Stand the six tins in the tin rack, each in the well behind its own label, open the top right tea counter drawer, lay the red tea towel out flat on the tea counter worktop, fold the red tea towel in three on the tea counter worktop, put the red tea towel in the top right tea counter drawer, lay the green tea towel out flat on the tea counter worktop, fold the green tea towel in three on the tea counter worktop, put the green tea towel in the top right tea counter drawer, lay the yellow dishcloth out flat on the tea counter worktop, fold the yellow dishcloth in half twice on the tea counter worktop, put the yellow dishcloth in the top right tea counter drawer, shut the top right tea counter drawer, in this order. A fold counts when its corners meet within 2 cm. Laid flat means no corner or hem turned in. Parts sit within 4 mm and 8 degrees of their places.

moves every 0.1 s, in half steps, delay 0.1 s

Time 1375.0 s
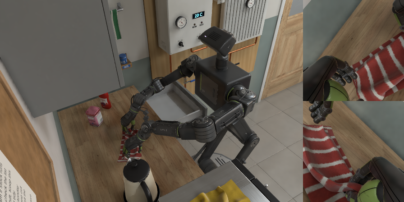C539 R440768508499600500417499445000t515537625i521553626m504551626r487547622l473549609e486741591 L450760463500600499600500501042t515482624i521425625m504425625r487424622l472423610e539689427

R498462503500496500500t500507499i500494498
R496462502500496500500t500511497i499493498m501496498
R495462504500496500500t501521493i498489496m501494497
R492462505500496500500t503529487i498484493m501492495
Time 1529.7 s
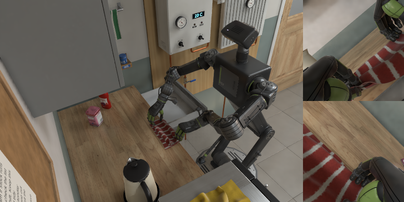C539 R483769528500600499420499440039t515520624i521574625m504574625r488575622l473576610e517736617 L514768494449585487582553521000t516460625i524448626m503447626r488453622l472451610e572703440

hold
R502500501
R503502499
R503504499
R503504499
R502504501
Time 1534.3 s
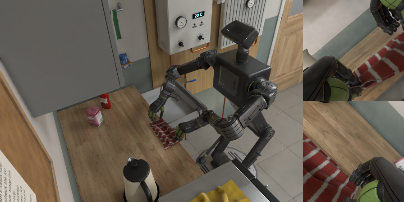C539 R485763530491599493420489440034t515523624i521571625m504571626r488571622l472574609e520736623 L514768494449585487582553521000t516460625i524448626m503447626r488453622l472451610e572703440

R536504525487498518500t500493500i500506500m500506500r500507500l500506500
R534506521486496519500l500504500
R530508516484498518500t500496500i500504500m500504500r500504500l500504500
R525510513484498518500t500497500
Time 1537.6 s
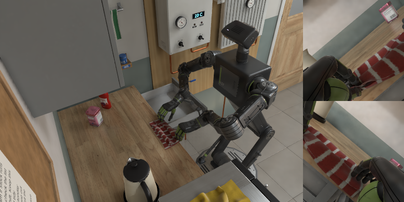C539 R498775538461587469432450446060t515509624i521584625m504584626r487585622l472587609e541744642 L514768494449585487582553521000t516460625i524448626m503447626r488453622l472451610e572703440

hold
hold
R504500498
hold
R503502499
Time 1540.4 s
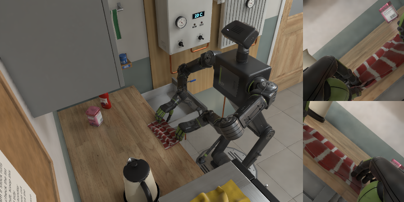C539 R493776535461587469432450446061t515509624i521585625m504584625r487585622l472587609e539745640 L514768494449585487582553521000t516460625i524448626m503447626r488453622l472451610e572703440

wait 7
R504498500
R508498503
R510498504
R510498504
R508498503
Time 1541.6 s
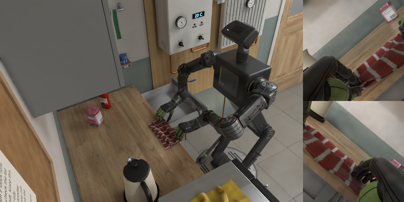C539 R495776536461587469432450446061t515509624i521585625m504585625r487585622l472587609e540745640 L514768494449585487582553521000t516460625i524448626m503447626r488453622l472451610e572703440

R508498503
Rm500499501
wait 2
R503498499m500499500
hold
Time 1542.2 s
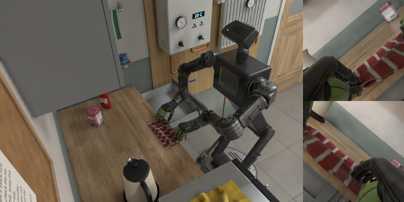C539 R496776536461587469432450446060t515509624i521585625m504584625r487585622l472587609e540745641 L514768494449585487582553521000t516460625i524448626m503447626r488453622l472451610e572703440

Rm500499499
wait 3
R504480500506500494500
R504464500510500487500t500501500r500497500l500497500
R503460499513500482500t500506500i500497500m500499500r500495500l500495500
R500466496517500480500t500502500m500498500r500499500l500499500
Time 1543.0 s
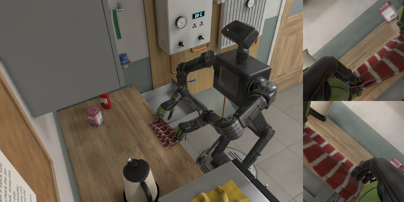C539 R496771537468591475428460443058t515511625i521584625m504584625r487582622l473583609e535741639 L514768494449585487582553521000t516460625i524448626m503447626r488453622l472451610e572703440

R499470494517500480500t500508500i500495500m500497500r500496500l500497500
R497472493517500480500t500499500i500500499m500500501r500500499l500501500
R494476494517500480500t500506500i500497500m500498500
R493480493515500479500t500499500i500499500m500499500r500499500l500499500
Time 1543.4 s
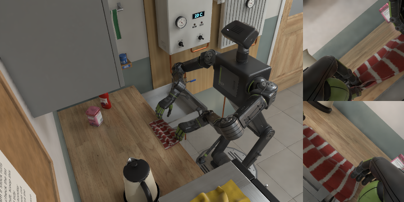C539 R495765536483598487424478439052t515515625i521581625m504582626r487580621l473583609e526737633 L514768494449585487582553521000t516460625i524448626m503447626r488453622l472451610e572703440

R489486491513500482500t500506499i500496500m500498499
R486490489510502487500t500501500i500496500m500495500r500496500l500496500
R477492483508502491500t500505499i500497500m500498500r500497500l500497500
R468494475504502493500t501513498i500494499m500496499r500495500l500495500
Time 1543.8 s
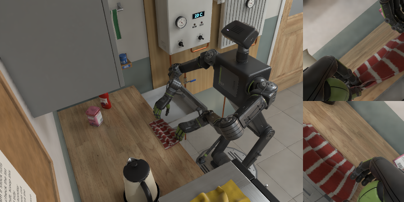C539 R492764534494600495421492439043t515519624i521576625m504578625r487577621l473579609e521736625 L514768494449585487582553521000t516460625i524448626m503447626r488453622l472451610e572703440

R459494472503504495500t500501500i500499500m500499500
R457494471504504498500t500506499i500495500m500496500r500495500l500495500e478492460
R462496474504504498500t499498501i500497501
R469498478503504495500t500500501i500496500m500496500r500497500l500496500
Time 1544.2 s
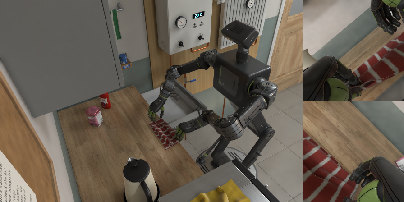C539 R483763528497600498419497441032t515526623i521571625m504574625r487571621l473574609e516735617 L514768494449585487582553521000t516460625i524448626m503447626r488453622l472451610e572703440

R478502486t500499501i500498500m500496500r500498500
R488508493501502498500t500499500m500499500
R497526498t501507499i500496500m500499500
R501538498t500501500i500499500m500498500
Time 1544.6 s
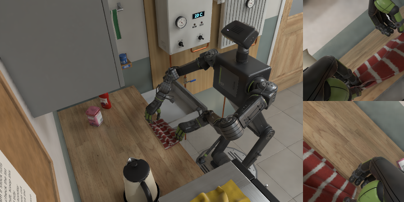C539 R479766526499600499419499442030t515526624i521568625m504571625r487570621l473571609e516735614 L514768494449585487582553521000t516460625i524448626m503447626r488453622l472451610e572703440

R502528501t500506499i500497500
Rt499497500i500502500
hold
Rt500496501
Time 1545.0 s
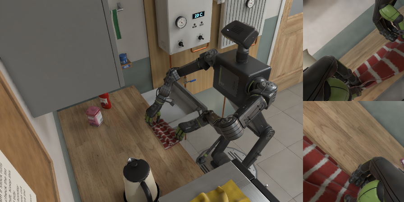C539 R479770526499600499419499442028t515526624i521568625m504569625r487569621l473571609e517737614 L514768494449585487582553521000t516460625i524448626m503447626r488453622l472451610e572703440

hold
R503498499
hold
R503502499
hold
R503502499
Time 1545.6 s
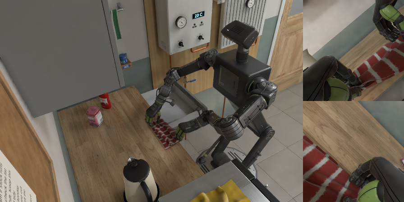C539 R479771526499600499419499442030t515525625i521569625m504569625r487569621l473571609e517737614 L514768494449585487582553521000t516460625i524448626m503447626r488453622l472451610e572703440

R501502498
R503504499
R503498499
hold
hold
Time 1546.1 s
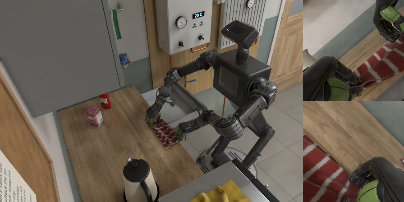C539 R479771526499600499419499442030t515525624i521569625m504569625r487569621l473571609e517737614 L514768494449585487582553521000t516460625i524448626m503447626r488453622l472451610e572703440

R502498501
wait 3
R503500499t500499499i500502500m500502500r500502500l500502500
R504500500t500498499
Rt500496500i500503500m500503500r500503500l500503500
R505498503
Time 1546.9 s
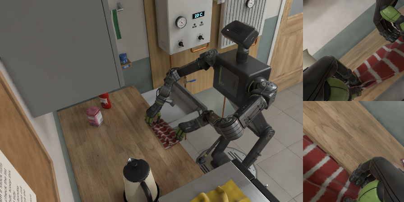C539 R479771526499600499419499442032t515524624i521571625m504571625r487571621l473573609e517737614 L514768494449585487582553521000t516460625i524448626m503447626r488453622l472451610e572703440

R505498503t501494501i500503500m500504501r500503500l500503500
R505498503
R505500503t500493500i500503500m500504500r500503500l500503500
R506500501t500494500m500502500
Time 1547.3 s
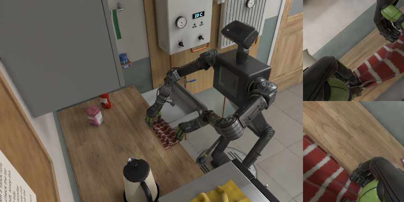C539 R480771527499600499419499442040t516519624i521574625m504574626r487574621l473576609e517737615 L514768494449585487582553521000t516460625i524448626m503447626r488453622l472451610e572703440

R506498501t500495500
hold
Rt500498500
Rt500499500
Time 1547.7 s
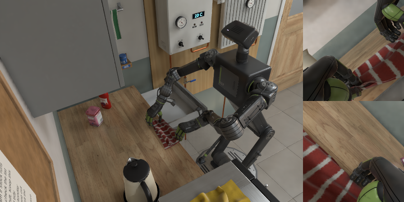C539 R480771527499600500418499442046t515515624i521576625m504576625r487576621l473578609e517737615 L514768494449585487582553521000t516460625i524448626m503447626r488453622l472451610e572703440

hold
Rt500501500m500499500r500497500l499497500
Rt500507500i500497500m500498500r500494500l499494500
Rt500512499i500494499m500497499l500495500
Rt500514498i500493499m500496499l500497500
Rt500508499r500497500l500497500
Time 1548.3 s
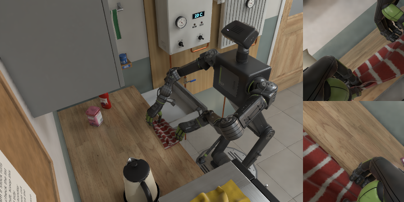C539 R480771527499600500419499442031t515525623i521570624m504573625r487570621l472572609e517737615 L514768494449585487582553521000t516460625i524448626m503447626r488453622l472451610e572703440

Rt500502500i500498500m500497500r500496500l500496500
Rt500498501r500496500l500496500
Rm500498501r500497500l500497500
R502496501t500498501i500500501r500498500l500498500
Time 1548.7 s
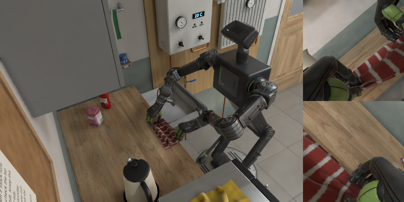C539 R480771527499600499419499442028t515527624i521568624m504570625r487566621l472568609e517737615 L514768494449585487582553521000t516460625i524448626m503447626r488453622l472451610e572703440

R502494501m500498500r500498500l500498500
R504492500i500499500r500498500l500498500
R508492503i500498500m500498500r500497500l500497500
R511492505
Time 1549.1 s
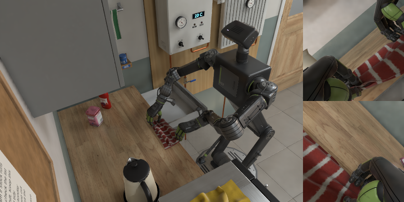C539 R481770528499600499419499442028t515525624i521567625m504568625r487563621l472565609e517737615 L514768494449585487582553521000t516460625i524448626m503447626r488453622l472451610e572703440

R515496507t500492500i500509500m500508500r500510500l500511500
R515498507i500509500l500511500
R498498496t500494500r500510500l500510500
Rr500506500l500505500
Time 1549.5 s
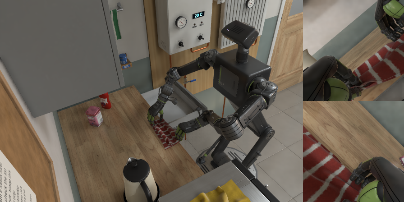C539 R482770528499600499418499442042t515518624i521575625m504575625r487573622l472575610e518737616 L514768494449585487582553521000t516460625i524448626m503447626r488453622l472451610e572703440

hold
hold
hold
hold
R507498504
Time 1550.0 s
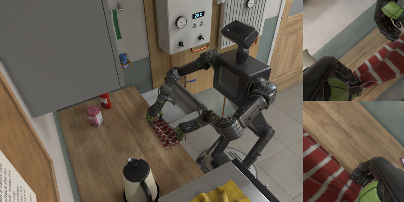C539 R482770528499600499419499442043t515518624i521576625m504576625r487576622l473578610e518737616 L514768494449585487582553521000t516460625i524448626m503447626r488453622l472451610e572703440

R515498507
R516496508
R516496508
R516498508
